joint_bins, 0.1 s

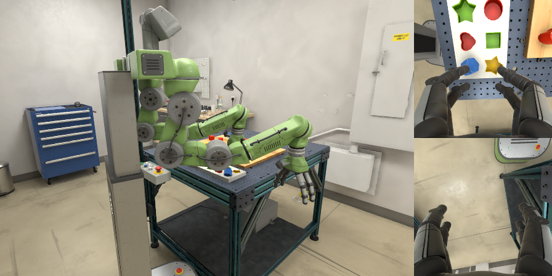R joints 24 -20 92 43 116 153 2, 451 -366 89, 0 0 -100, 0 100 0, 126, tips 18 -74 147, 18 74 147, -18 74 147, -18 -74 147. L joints -30 -17 92 39 70 -165 -66, 436 14 95, -2 11 -99, 98 19 0, 50, tips 18 33 146, 18 -33 147, -18 -33 147, -18 33 147. Torso joints 657. Base. Camera -224 -949 523, 45 86 -25, 89 -46 -1

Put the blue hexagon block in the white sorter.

128 128 128 128 128 128 128 255 128 128 128 128 128 128 128 128 128 128 128 128 125 122 127 139 122 128 101 101 128 128 128 128 128 128 128 128 128 128 128 128 128 128 128 128
